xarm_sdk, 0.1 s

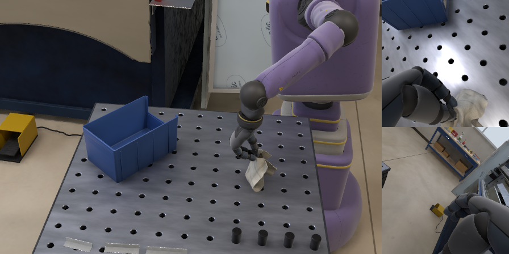R 413 37 1143, 0 0 -100, 100 0 0, 83, tips 17 -11 104, 26 92 107, 7 92 107. L 227 716 911, -55 -7 -83, -83 -10 55, 0, tips 17 -33 107, 26 -44 108, 7 -44 108. Camera 218 1809 1815, 13 -79 -60, -98 -18 2
right.set_servo_cartesian([412.6, 37.1, 1143.3, 179.8, 0.1, 90.0])
right.set_gripper_position(850)
right.move_thumb(16.7, -10.8, 104.2)
right.move_index(26.3, 91.8, 106.6)
right.move_middle(7.2, 91.8, 106.6)
left.set_servo_cartesian([226.9, 716.0, 911.2, 146.3, -0.3, -83.0])
left.set_gripper_position(0)
left.move_thumb(16.5, -32.6, 107.3)
left.move_index(26.3, -44.0, 107.6)
left.move_middle(7.2, -44.0, 107.6)

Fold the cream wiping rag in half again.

right.set_servo_cartesian([411.9, 36.8, 1143.6, 179.8, 0.1, 90.0])
left.set_servo_cartesian([255.2, 716.7, 906.1, 146.0, -0.4, -82.9])
left.move_thumb(17.6, -43.5, 104.3)
left.move_index(26.3, -37.0, 104.3)
left.move_middle(7.2, -38.9, 105.3)
